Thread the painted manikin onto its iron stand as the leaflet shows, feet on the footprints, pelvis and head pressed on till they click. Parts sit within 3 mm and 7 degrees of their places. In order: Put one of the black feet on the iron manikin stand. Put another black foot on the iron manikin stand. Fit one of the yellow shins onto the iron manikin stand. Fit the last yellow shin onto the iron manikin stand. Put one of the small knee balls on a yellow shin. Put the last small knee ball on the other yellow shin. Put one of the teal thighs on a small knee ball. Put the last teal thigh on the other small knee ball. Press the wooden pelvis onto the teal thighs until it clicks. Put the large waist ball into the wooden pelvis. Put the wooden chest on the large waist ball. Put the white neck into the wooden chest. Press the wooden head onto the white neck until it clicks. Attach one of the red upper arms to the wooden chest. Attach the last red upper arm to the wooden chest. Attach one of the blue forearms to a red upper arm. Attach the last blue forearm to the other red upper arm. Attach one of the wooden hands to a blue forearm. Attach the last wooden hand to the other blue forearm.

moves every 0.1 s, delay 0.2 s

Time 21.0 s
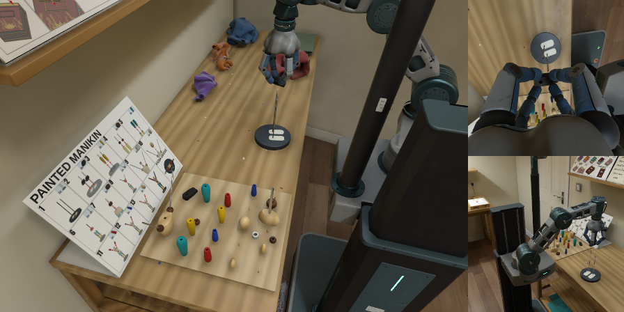C543 R538622478500600500542500409026t500476657i521500656m500521656r474500657e603565464

R503501505500488500500i499497499m497498499r513496494
R503502505500489500500i499497499m497498499r513496494
R503504505500490499500i499497500m497498499r513496495
R505506507500491500500i500497500m497498499r513496494
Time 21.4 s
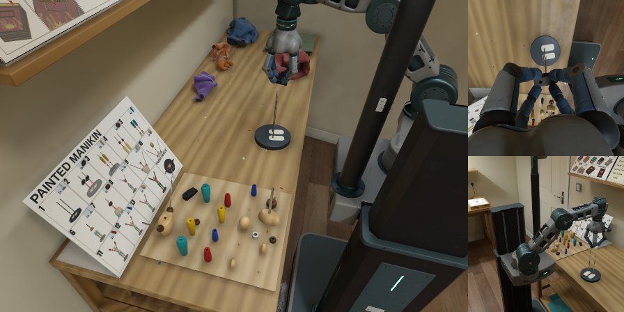C543 R540622481500600500556500417026t500476657i521500655m500521656r474500657e603566466

R505513507500494500500i500497500m496498499r513496494
R506518506i500497500m496498499r513496494
R504514504i500497500m496498499r513496495
Ri499497500m496498499r513496495
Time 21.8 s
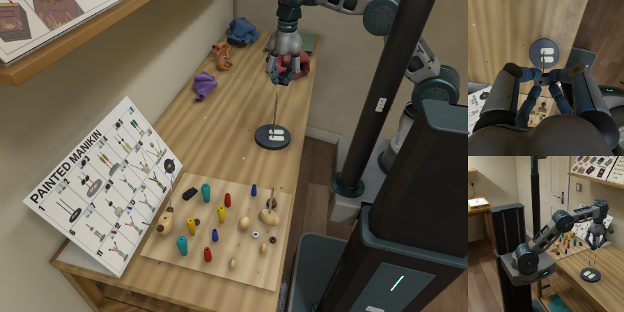C543 R541625483500600500566500425026t500476657i521500655m500521656r474500656e603569468

Ri499497500m496498499r513496495
Ri500497500m496498499r513496494
R500500500i495500497m497498499r513496494
R500504500m497499500r513496494
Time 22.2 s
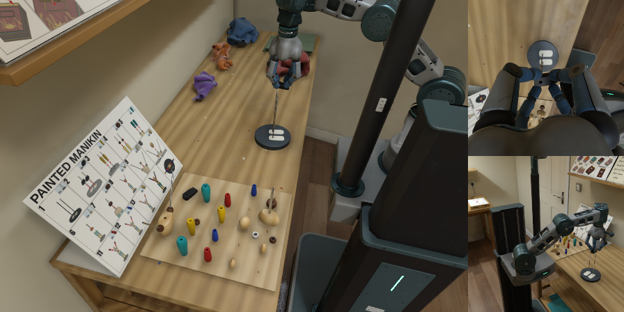C543 R542629484500600500566500425025t500477657i520500655m500520655r473500657e603572468

R500507501m497499500r513496495
Rm497499500r513496495
Rm497499500r513496495
Rm497500500r513495494
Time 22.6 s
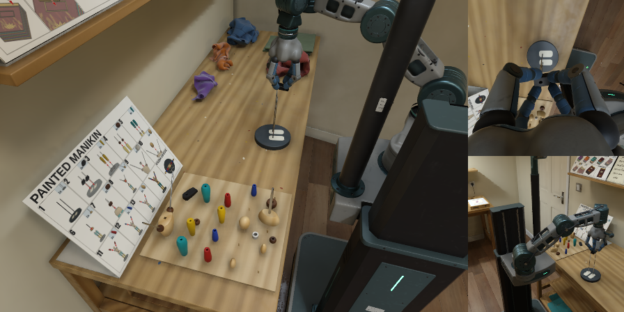C543 R542630485500600500566500425024t500477657i516500653m500519655r473500657e603574468

Rm497500500r513495494
Rm497500500r513495494
R500500500m497500500r513495495
R499500500499500498500m497500500r513495495
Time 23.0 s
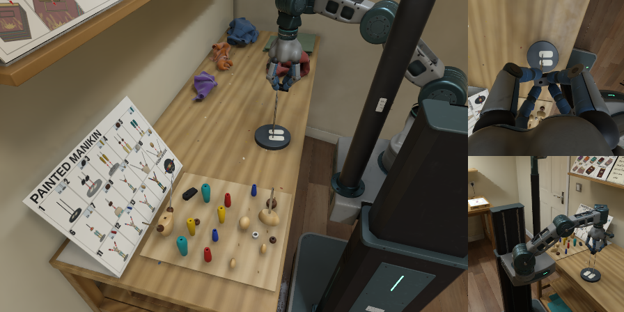C543 R542630485500600500566500425024t500477657i516500653m500519655r473500657e603574468

R499501500499500497500m497500500r513495495
R499501500499500496500m497500500r513495495
R500501500499500496500m497500500r513495494
R499500501499500496500m497500500r513495494
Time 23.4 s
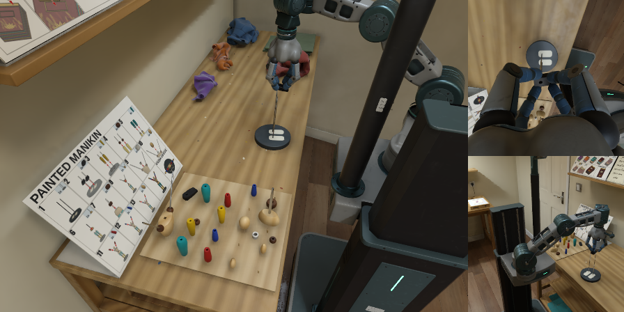C543 R542631485503600499566497425024t500477656i516500652m500519655r473500657e601572469

R499500501499500495500m497500500r513495495
R499501501499500495500m498500500r513495495
R499501501499500496500m498500500r513495495
R499501501499501496500m498500500r513495495
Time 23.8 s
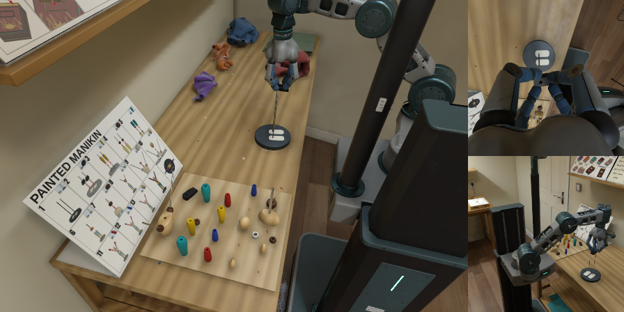C543 R542631485509600497565492425024t500477656i516500652m500519655r473500657e598570470

R499500500499500496500m498499500r513495495
R498501499499500496500m498499500r513495495
R499501499499500496500m498499500r513495495
Rm498500500r513495495
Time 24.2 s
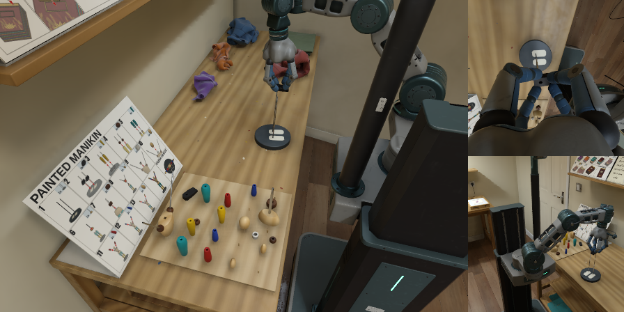C543 R541631485515599495564486425024t500477656i516500652m500520655r473500657e595568471

R500499500500500499500m498500500r513495495
Rm498500499r513495494
R500500500m498500499r513495494
Rm498499500r513495495
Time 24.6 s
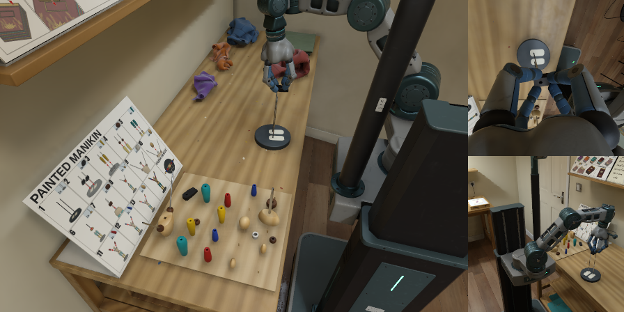C543 R541632485519598494564483425024t500477656i516500652m500520656r473500657e593566471

Rm498499500r513495494
R500501501m498499500r513495494
R500502502m498500500r513495495
R501503502m498500500r513495495
